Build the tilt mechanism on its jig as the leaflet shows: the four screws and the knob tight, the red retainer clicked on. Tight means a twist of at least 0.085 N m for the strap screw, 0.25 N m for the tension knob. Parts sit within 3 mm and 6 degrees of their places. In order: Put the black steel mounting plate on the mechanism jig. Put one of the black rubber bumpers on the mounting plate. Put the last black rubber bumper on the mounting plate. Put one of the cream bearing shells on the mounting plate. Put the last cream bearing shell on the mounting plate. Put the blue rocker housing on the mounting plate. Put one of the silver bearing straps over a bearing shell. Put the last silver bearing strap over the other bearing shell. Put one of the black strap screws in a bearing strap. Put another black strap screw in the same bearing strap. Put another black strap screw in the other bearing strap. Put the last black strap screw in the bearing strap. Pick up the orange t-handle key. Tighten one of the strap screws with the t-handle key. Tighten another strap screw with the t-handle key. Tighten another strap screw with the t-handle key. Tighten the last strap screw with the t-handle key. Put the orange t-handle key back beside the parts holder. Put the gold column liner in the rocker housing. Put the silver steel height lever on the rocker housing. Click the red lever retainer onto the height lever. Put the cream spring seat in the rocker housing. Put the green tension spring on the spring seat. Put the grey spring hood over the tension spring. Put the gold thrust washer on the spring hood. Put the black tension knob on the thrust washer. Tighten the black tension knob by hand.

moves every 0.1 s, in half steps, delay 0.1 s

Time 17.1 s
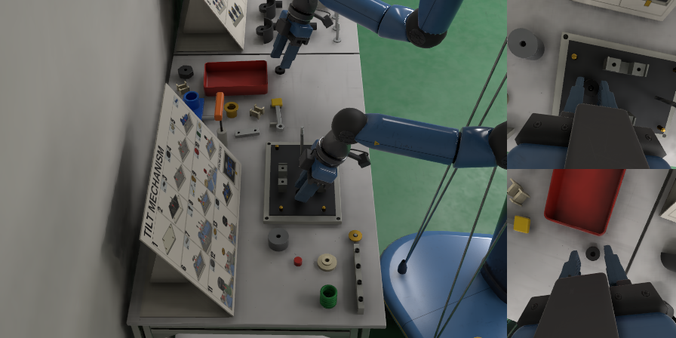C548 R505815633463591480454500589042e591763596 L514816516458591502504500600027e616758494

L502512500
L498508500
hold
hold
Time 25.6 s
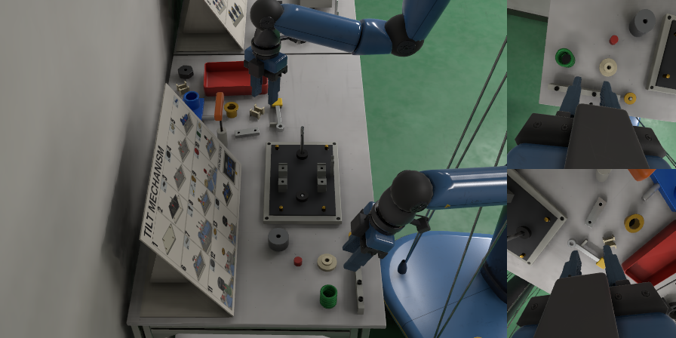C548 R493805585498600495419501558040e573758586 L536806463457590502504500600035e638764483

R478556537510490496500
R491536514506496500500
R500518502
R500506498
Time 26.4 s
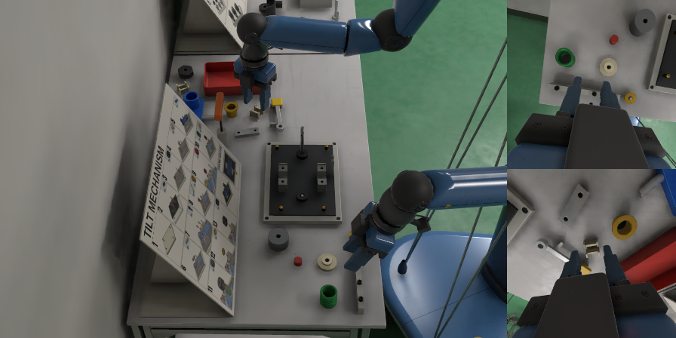C548 R490815590500600500416500554040e570757587 L536806463457590502504500600035e638764483

R498528498
R500532498
R500526500
R500516500500498500476
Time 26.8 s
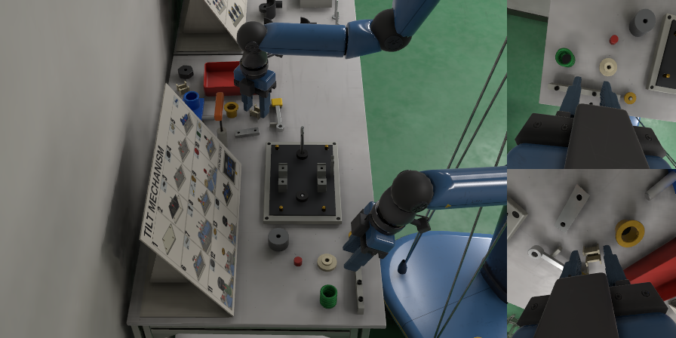C548 R489821590500600500416500554040e569757586 L536806463457590502504500600035e638764483

R502508500
hold
hold
hold
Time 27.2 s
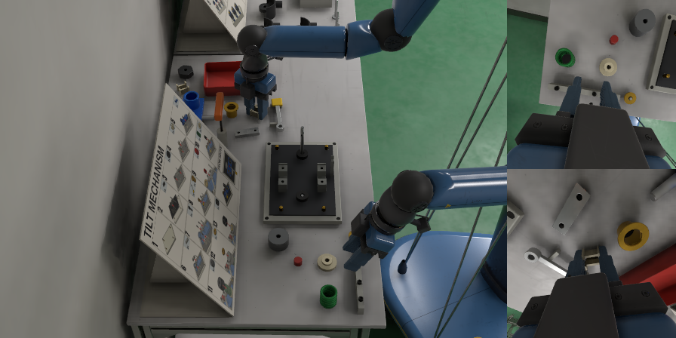C548 R490822590500600500416500554026e569757586 L536806463457590502504500600035e638764483

hold
R500496500
R500480498
R498460490
R498438464500496500500
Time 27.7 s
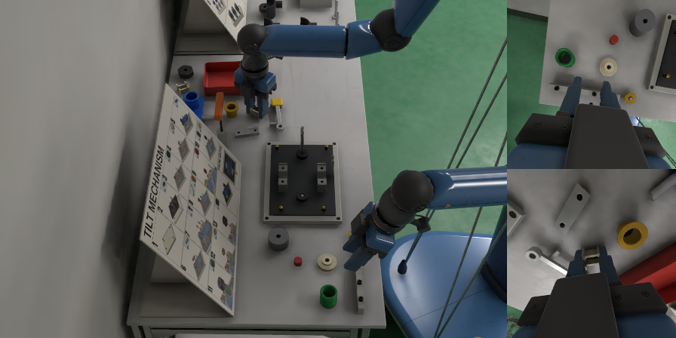C548 R490820590500600500416500554026e569757586 L536806463457590502504500600035e638764483

R499426434500490500500
R504444402500486500500
R513472378498480498500
R527490373498474498500
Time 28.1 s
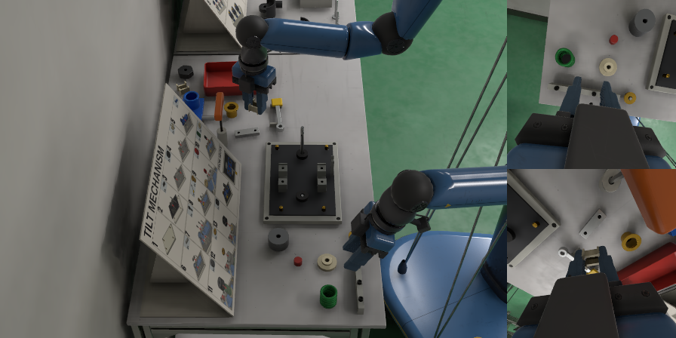C548 R490806572500600500411500546026e569756580 L536806463457590502504500600035e638764483

R541498378500470500500
R561500386500466500500
R578500395498466500500
R592500408498470500500
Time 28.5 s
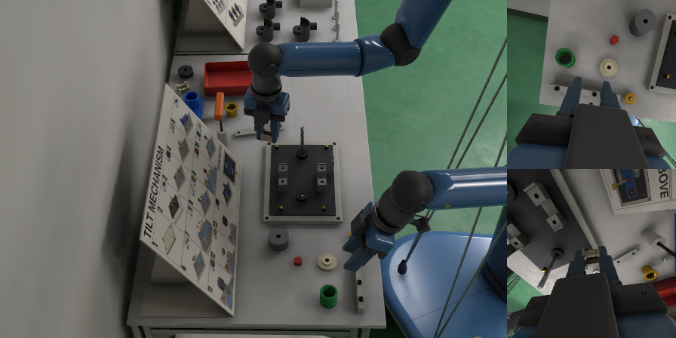C548 R501806546500600501403500524026e577759573 L536806463457590502504500600035e638764483

R599500422498476498500
R597504438498482498500
R584512453500486500500
R555522474500492500500
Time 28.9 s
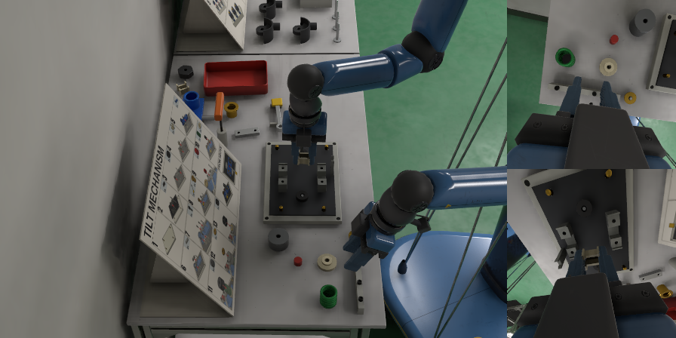C548 R522806530500600500400500507026e589762573 L536806463457590502504500600035e638764483

R524526491498496498500
R508520498
R500510500
hold
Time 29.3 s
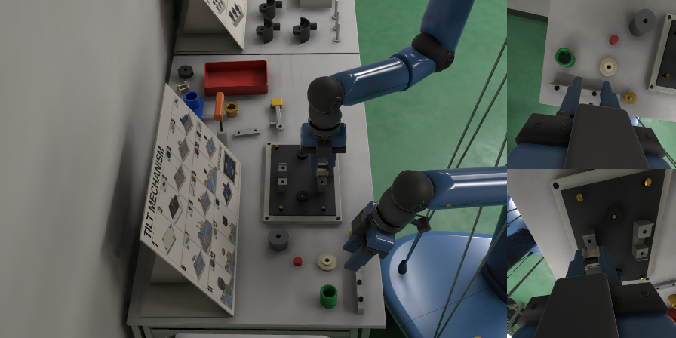C548 R527811527500600500400500504026e591763574 L536806463457590502504500600035e638764483

R500500500
hold
hold
R502502502508502508500
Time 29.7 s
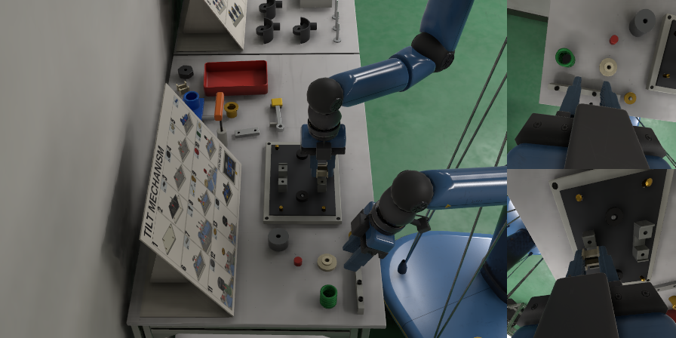C548 R527811527500600500400500504026e591763574 L536806463457590502504500600035e638764483

R504504502515504517500
R506506500511504514500
R504506500506502506500
R498504500
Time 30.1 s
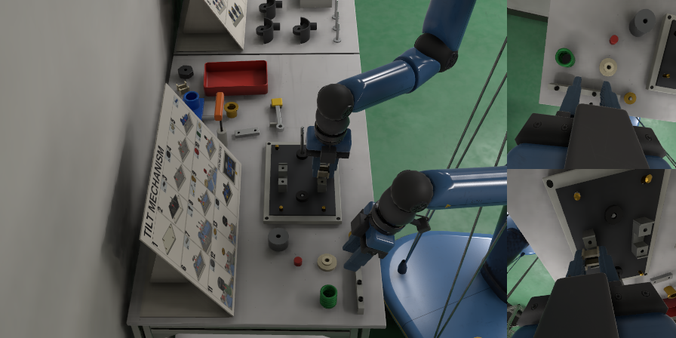C548 R528812527492599507401491506026e594763574 L536806463457590502504500600035e638764483

R494502498
R494502496
R496502496
R498500496498500498500
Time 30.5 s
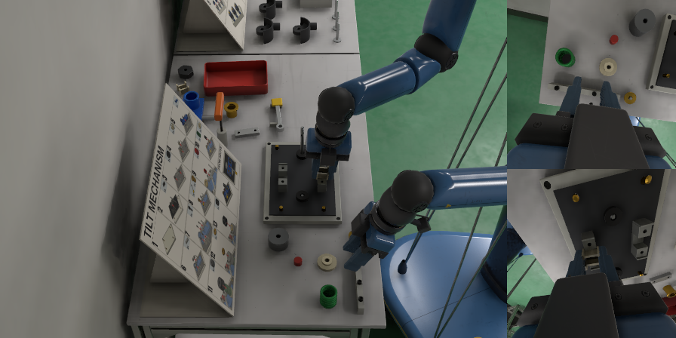C548 R527813527492599508401491506026e593763573 L536806463457590502504500600035e638764483

R498502498494500498500
R498504498492500494500
R500504500490498492500
R500504500492496492500
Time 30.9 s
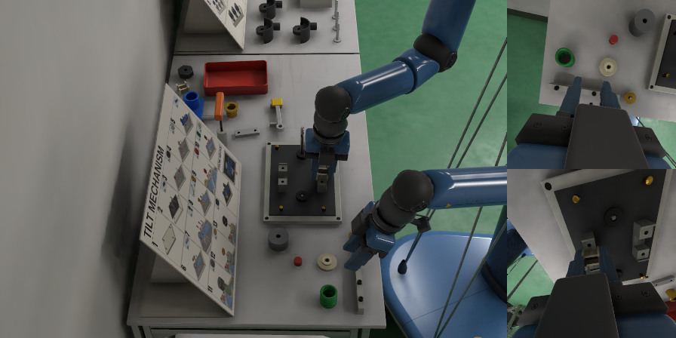C548 R527813527495600505400494506026e592763574 L536806463457590502504500600035e638764483

R502504502494498494500
hold
hold
hold
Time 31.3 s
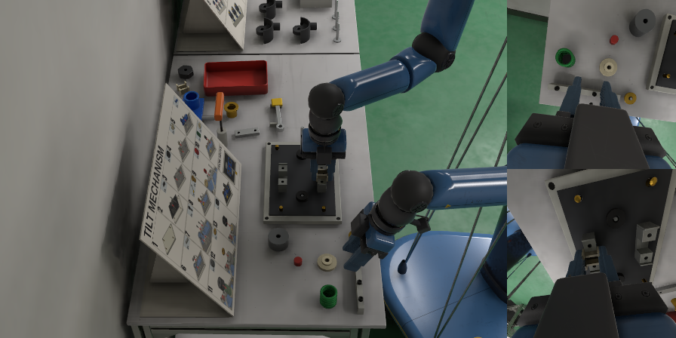C548 R527814527499600500400499505026e592763574 L536806463457590502504500600035e638764483

hold
hold
R502500502500500498500
hold
hold
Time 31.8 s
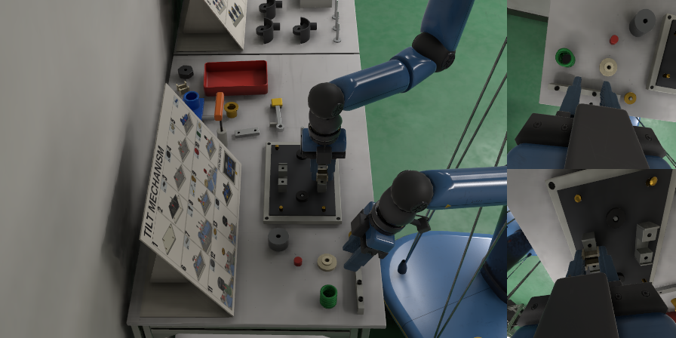C548 R527814527500600500400500505026e592763574 L536806463457590502504500600035e638764483

R502506500
R502514502
R502514502
R502510500500500500514
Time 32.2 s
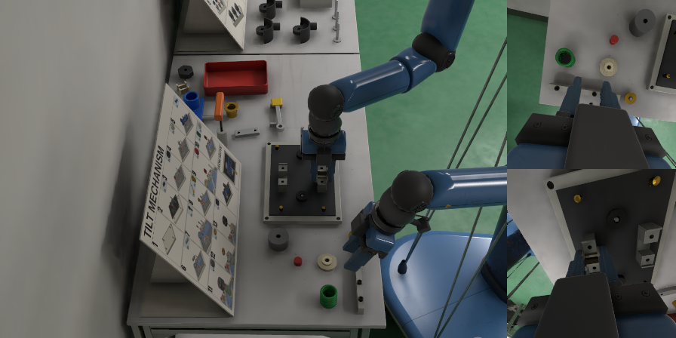C548 R527816527500600500400500504026e592763574 L536806463457590502504500600035e638764483

R502506500500500500508
hold
hold
hold
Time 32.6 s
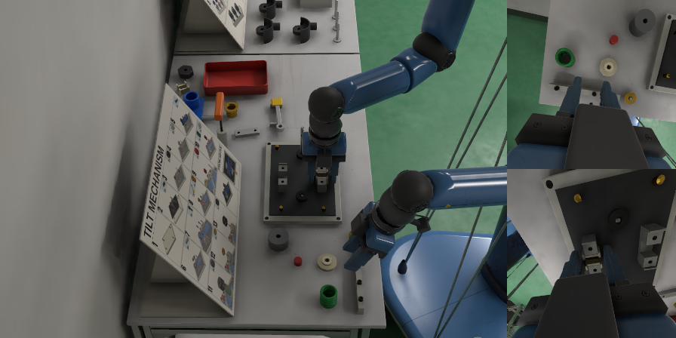C548 R527817527500600500400500504038e592763574 L536806463457590502504500600035e638764483

hold
R500496500
R500482500
R498468502
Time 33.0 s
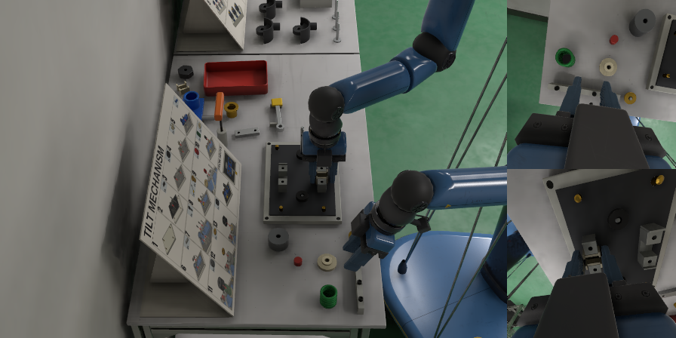C548 R527816527500600500400500504034e592763574 L536806463457590502504500600035e638764483

R488460501500506500500
R472460503498514500506
R442474510496530500500
R415492518494544502500
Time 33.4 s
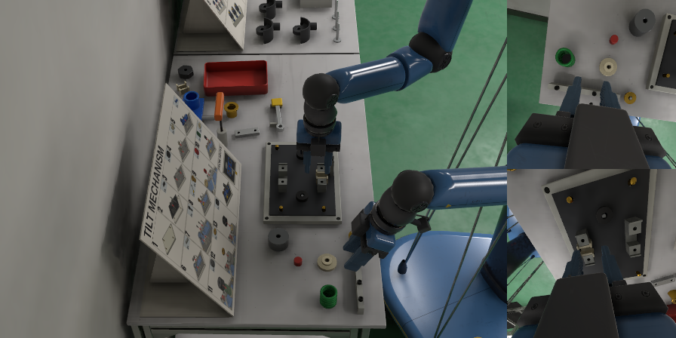C548 R520808528499600499401500517034e587762572 L537806463457590502504500600035e638764483

R399498532492556504500
R396500548490566504500
R403500564490570506500
R415498580492570508500
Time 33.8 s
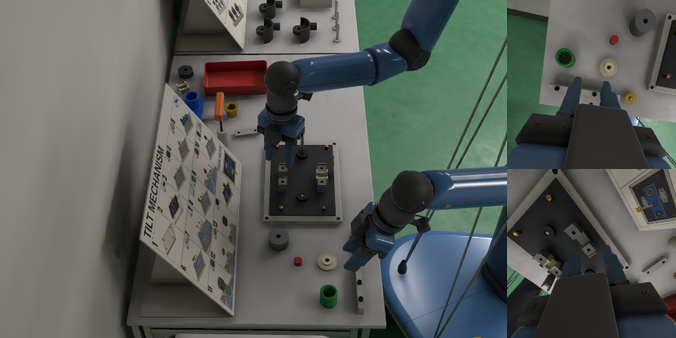C548 R498808538495600493420500561040e575758572 L536806463457590502504500600035e638764483

R432498595494570510500
R448500604494568512500
R464504605496564510500
R476510599498556508500
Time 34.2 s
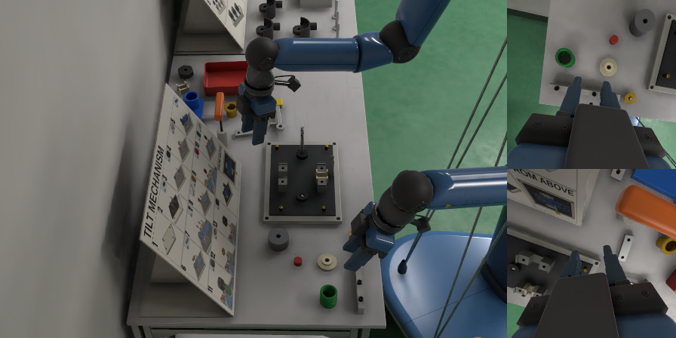C548 R485808560485599493461500592040e573758579 L536806463457590502504500600035e638764483

R489520576500540508500
R496524546500524506500
R499514520
R502504506502502500500
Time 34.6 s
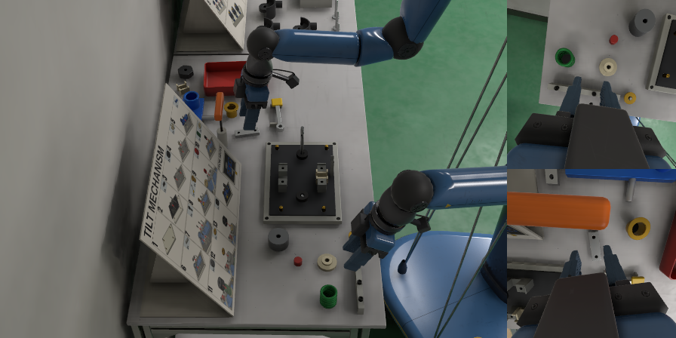C548 R484812572480598496481500598040e575759582 L536806463457590502504500600035e638764483

hold
hold
R500500500
L500498500
R500498500e500508500 Le498508500
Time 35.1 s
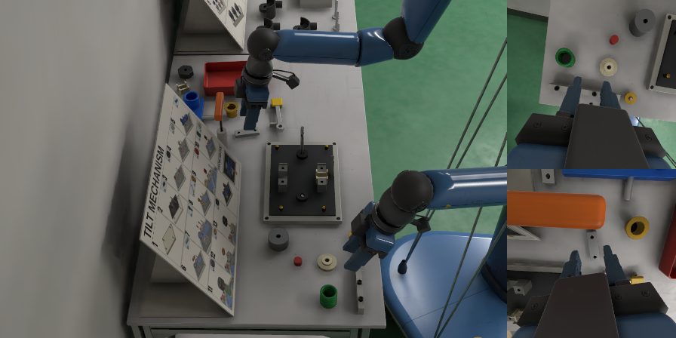C548 R484812572480598497481500598040e575759582 L536806463457590502504500600035e638764483

Re498516500 Le496516500
Re498522500 Le494522498
Re496526500 Le494526498
R500498500e496528500 L500498500e492530498
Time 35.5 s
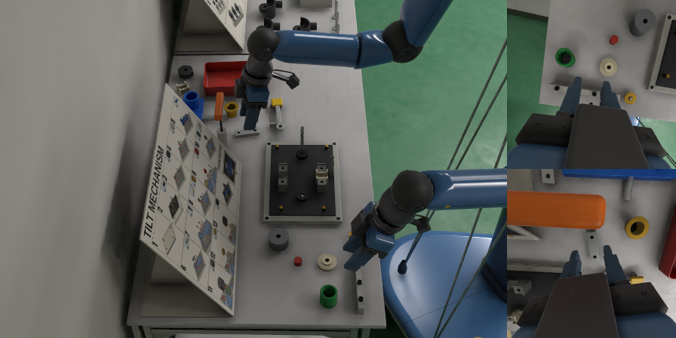C548 R484812572480598497481499598040e575762582 L536806463457590502504500600035e637767483

Re494532500 Le490532498
Re492534500 Le490536498
Re492536500 Le488538497
Re490536500 Le486538495
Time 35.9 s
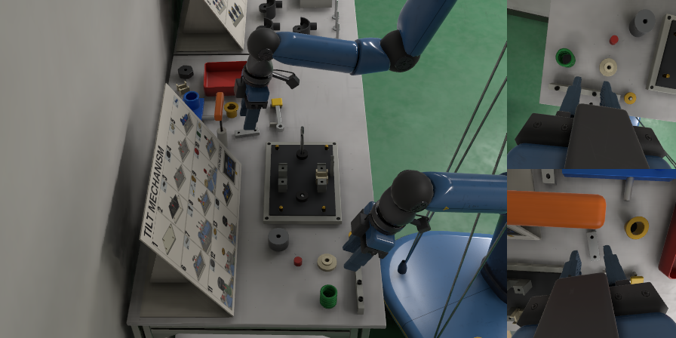C548 R484812572480598497481499598040e574771582 L536806463457590502504500600035e635776482

Re490536500 L500498500e484538495
Re488536499 Le484538495
Re488536499 Le482538495
Re488534499 Le482536495
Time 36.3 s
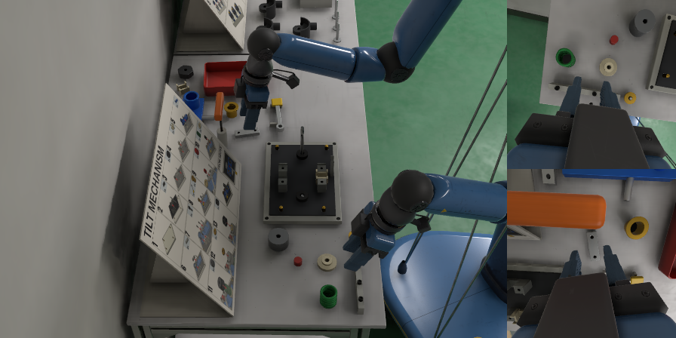C548 R484812572480598497481499598040e571779582 L536805463457590502504500600035e632785481

Re488530499 L500500500e482532495
R500500500e488526499 Le484528495
Re490522500 Le486524497
Re492516500 Le488518497
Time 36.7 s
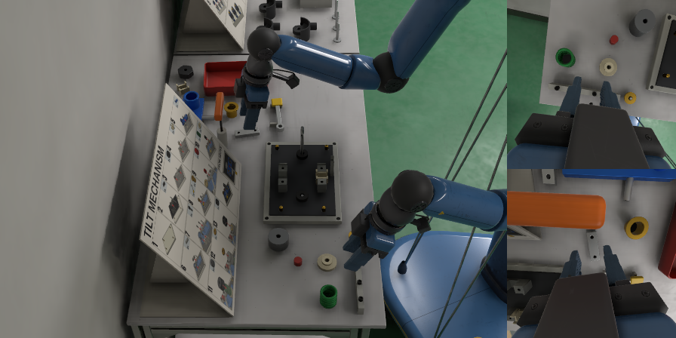C548 R484812572480598497481499598040e569786581 L536805463457590502504500600035e629792480

R500500500
Re496508500 L500502500e496508500
hold
hold
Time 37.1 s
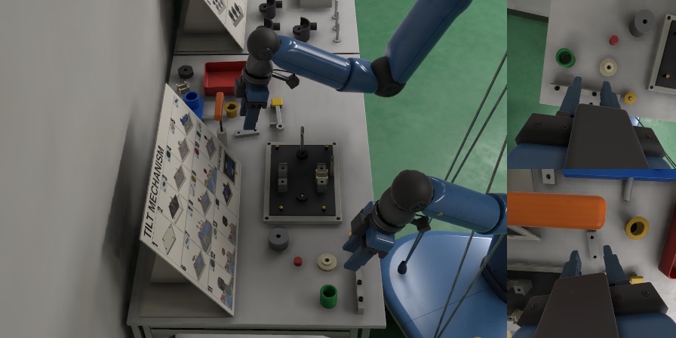C548 R484812572480598497481499598040e568787581 L536806463457590502504500600035e628793480

hold
hold
R499486518500508502500
R496474542500520504500
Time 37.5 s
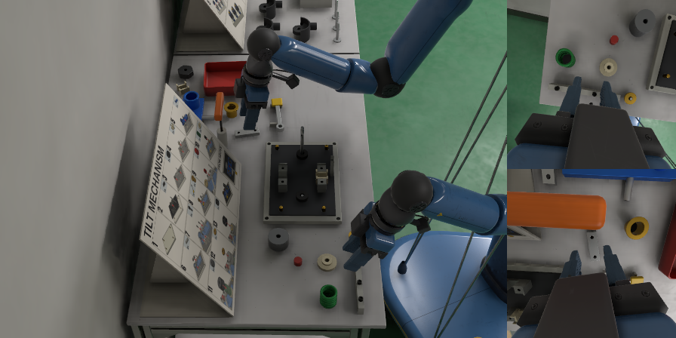C548 R484811574479598497484499599040e568787582 L536806463457590502504500600035e628793480

R487478574500540506500
R476490601500556508500
R459496610500566510500
R443500610501572512500
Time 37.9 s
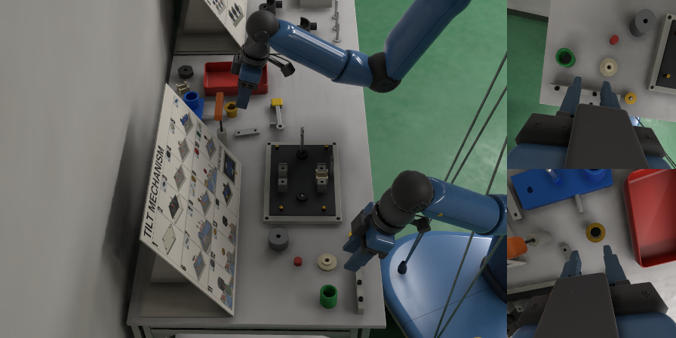C548 R478808594474596506523500597040e565786587 L536806463457590502504500600035e628793480

R424500599505574512500
R408498582508574510500 L500500500
R403498558508566508500
R406498540508558508500
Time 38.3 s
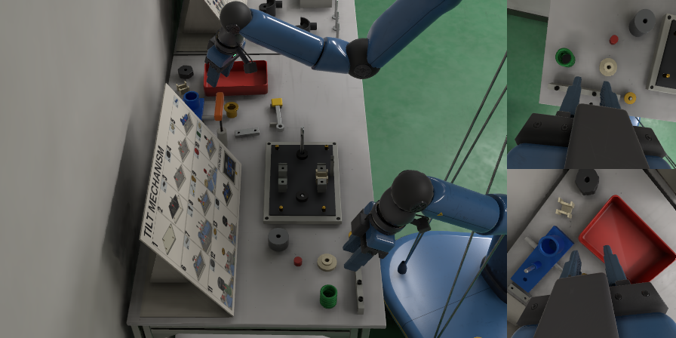C548 R462808611475594522566500575040e555780590 L536806463457590502504500600035e628793480

R415500526508550506500
R427504515506540504500
R438508507506532504500
R458516502504520504500
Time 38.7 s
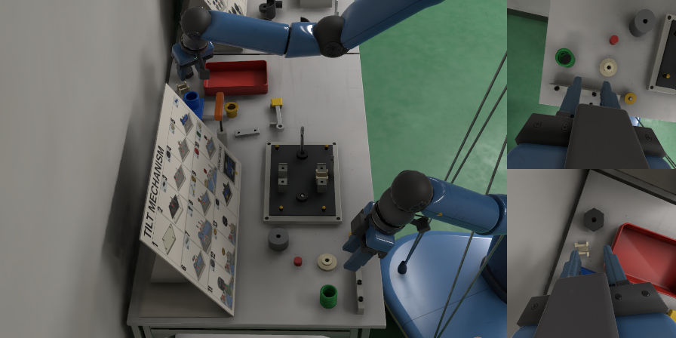C548 R444809617482592535588499547040e536763590 L536806463457590502504500600035e628793480

R480524497502508502500
R494520498
R498506498500500502500
R500500498
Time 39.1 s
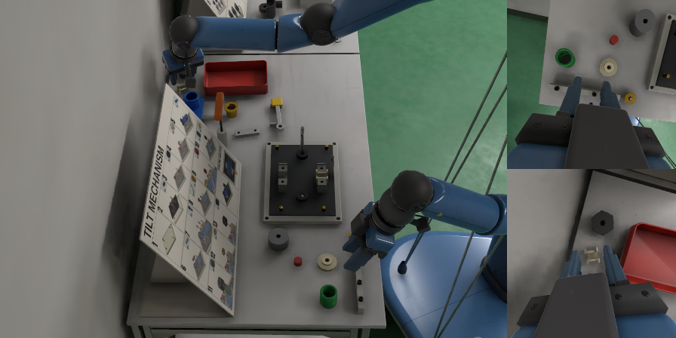C548 R440813617484591537591500541040e530753590 L536806463457590502504500600035e628793480

hold
hold
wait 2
R498500500
hold
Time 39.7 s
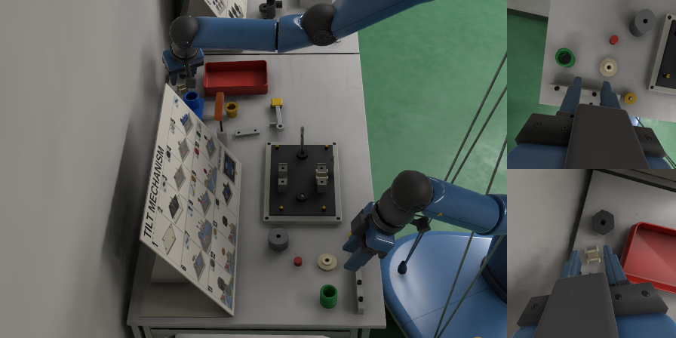C548 R440813617483591537591500541040e529753590 L536806463457590502504500600035e628793480

R500498498
hold
hold
R502508500
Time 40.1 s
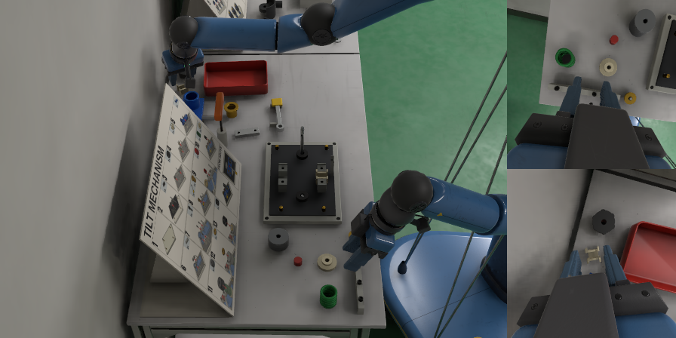C548 R440813616483591537591500541040e529753590 L536806463457590502504500600035e628793480

R502518498
R500526498
R500530498
R500524500
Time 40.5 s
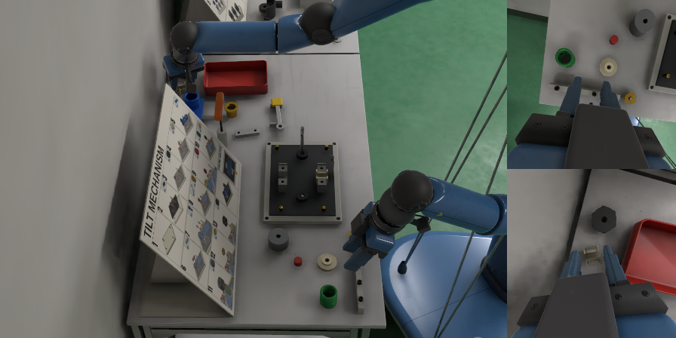C548 R440817616483591537591500541040e529753590 L536806463457590502504500600035e628793480

R500514500500500500476
R500506500
hold
hold
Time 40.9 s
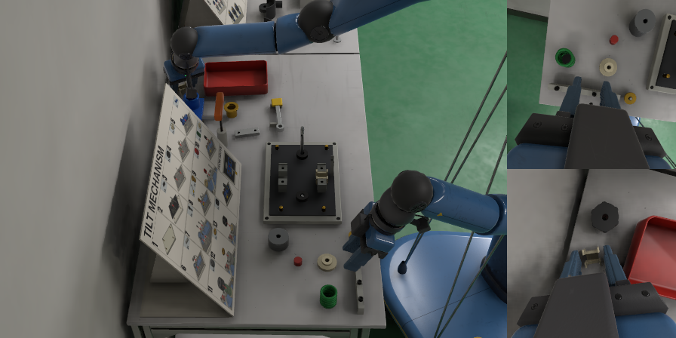C548 R440821616483591537591500541040e528751590 L536806463457590502504500600035e628793480

hold
hold
hold
hold
R500496500
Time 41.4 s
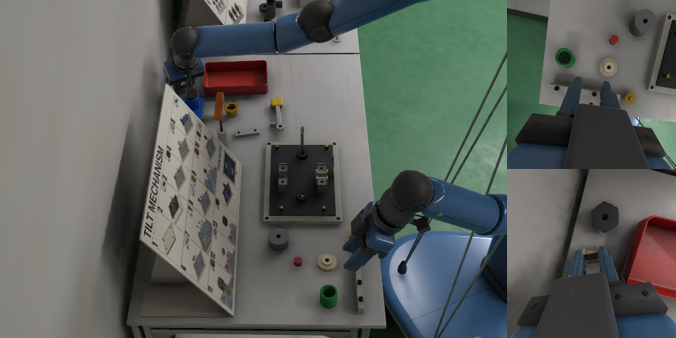C548 R440821616483591537591500541026e528751590 L536806463457590502504500600035e628793480

R500482500
R502464500
R506440498500498502500
R510422496502492502500
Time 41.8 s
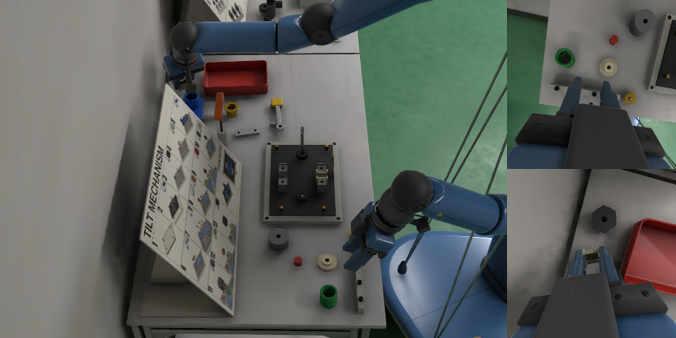C548 R440815616483591537591500541026e529753590 L536806463457590502504500600035e628793480

R524432491502482502500
R539448486502474504500
R547460482502470504500
R557472474504460504500
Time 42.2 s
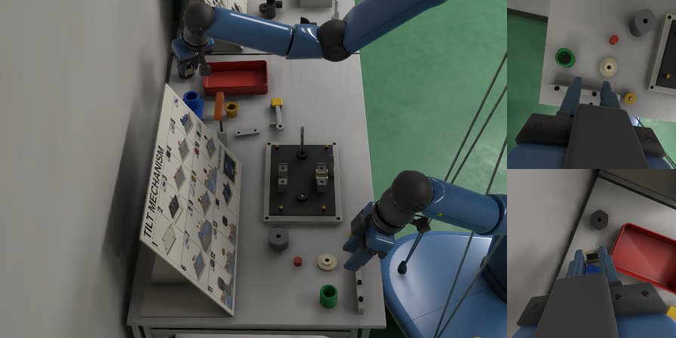C548 R448800613473590534582503557026e541768589 L536806463457590502504500600035e628793480

R571488467506448506500
R582496459506440508500
R588498446506430508500
R591500428508420506500
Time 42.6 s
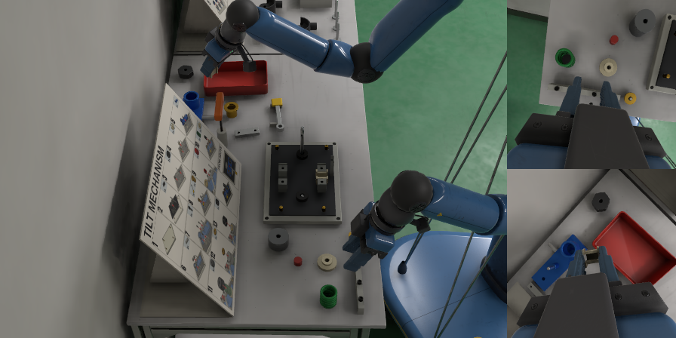C548 R463798605457587524554504584026e556781588 L536806463457590502504500600035e628793480

R580502411510416504500
R568502399510416504500
R557502390508416502500
R549502388506416500500
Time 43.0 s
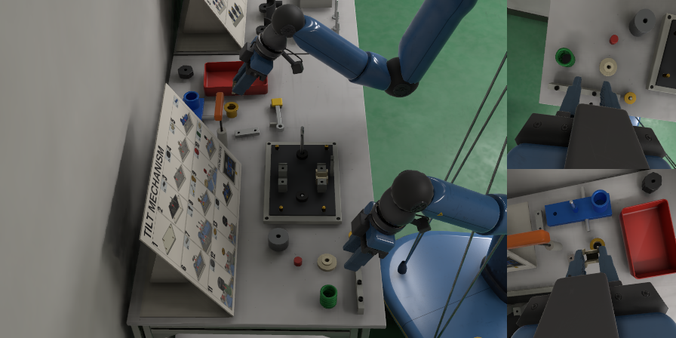C548 R481798582446584495486497599026e580792585 L536806463457590502504500600035e628793480

R543502386506416496500
R543502384508416494500
R545500384508416494500
R547502384506416492500
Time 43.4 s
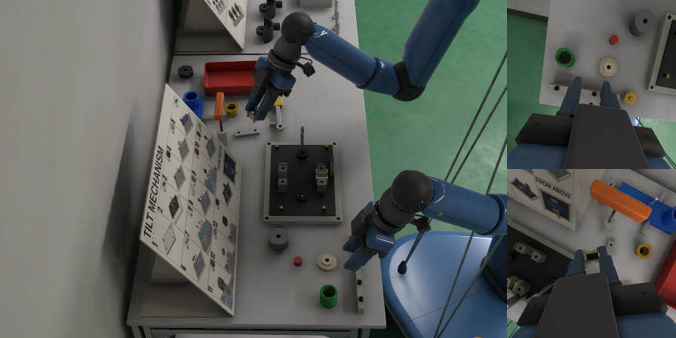C548 R491798557460587470430493571026e580792582 L536806463457590502504500600035e628793480

R549506386506416490500
R549510390506418490500
R542530406504430490500
R533548425504446490500
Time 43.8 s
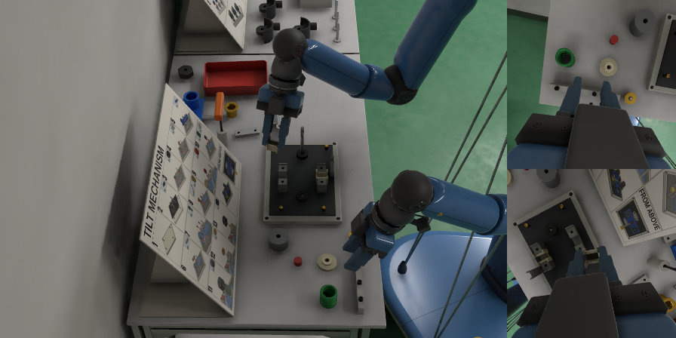C548 R501800536485590459403496525026e575790578 L536806463457590502504500600035e628793480

R520546455502468494500
R509534482500486496500
R504520496500496498500
R502508500
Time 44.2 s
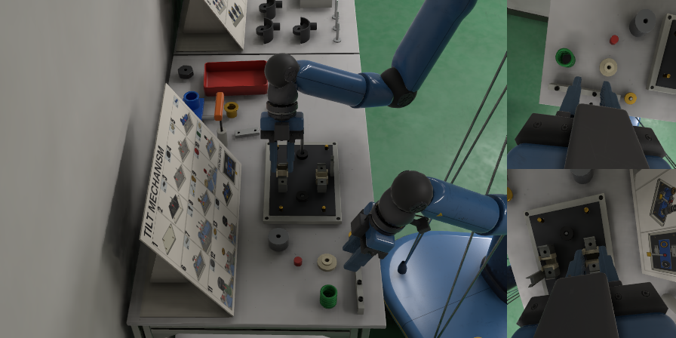C548 R504809528498591459400500504026e574789574 L536806463457590502504500600035e628793480

hold
hold
hold
R502502502508502508500
R506504502513504517500
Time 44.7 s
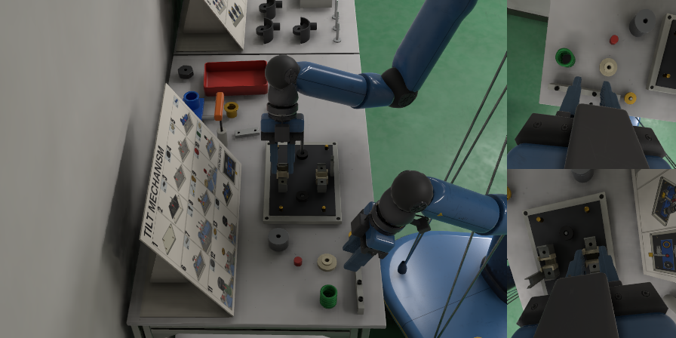C548 R504810528497592460400499505026e574790574 L536806463457590502504500600035e628793480

R506504500509504512500
R502506500504502506500
R498506498
R494504496
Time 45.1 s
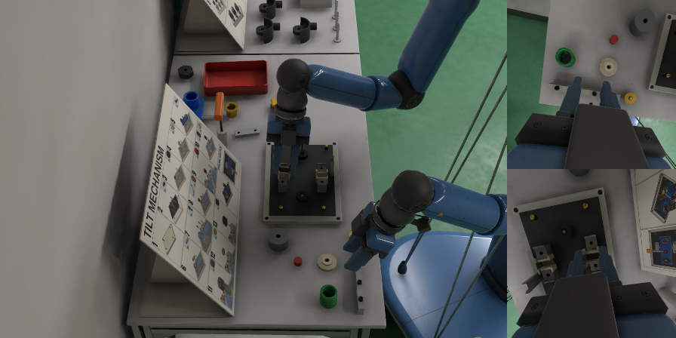C548 R505811528489593466401491506026e579791574 L537806463457590502504500600035e628793480

R492504494
R492506494
R496504496498500498500
R496502496496500496500
